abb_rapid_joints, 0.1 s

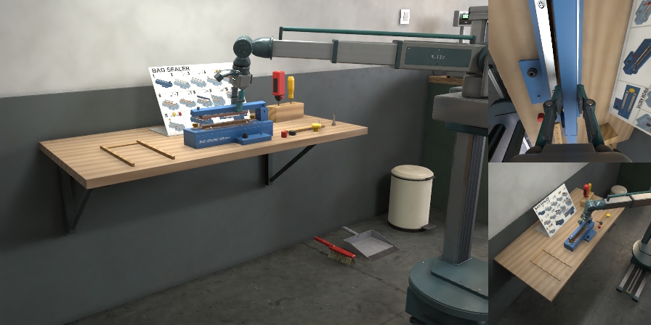R joints 40 93 194 194 -10 -85 140, 697 -599 948, 0 -22 -97, 0 -97 22, 23. Torso joints 630. Base. Camera 1687 866 1227, -55 -79 -27, -82 58 -1
MoveAbsJ [40.3,93.4,194.1,194.1,-9.8,-84.8,139.9], vmax, fine, tool0;
g_MoveTo 23.3;
Set_torso [630.0];
Set_base [0.0,0.0,0.0];

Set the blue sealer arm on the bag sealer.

MoveAbsJ [40.3,93.4,192.5,192.5,-9.3,-84.8,140.0], vmax, fine, tool0;
g_MoveTo 12.5;
Set_base [0.1,0.0,0.0];
